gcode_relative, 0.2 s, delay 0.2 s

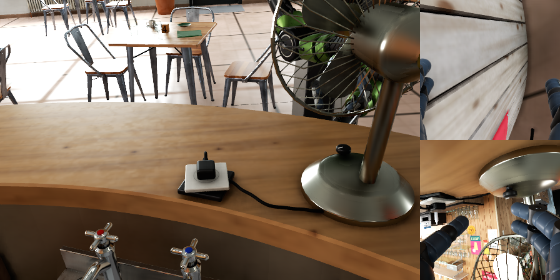R 502 315 1179, 84 21 -49, -23 97 3, 49, tips 0 -34 145, 12 32 147, -12 32 147. L 369 221 725, 48 0 -88, -88 0 -48, 126, tips 0 75 145, 12 -74 147, -12 -74 147. Camera 1184 610 1521, -61 -61 -51, -68 73 -5

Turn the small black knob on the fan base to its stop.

T1 G91 G1 X0.3 Y1.1 Z-0.2 A0.4 B0.1 C0.1 S49.0
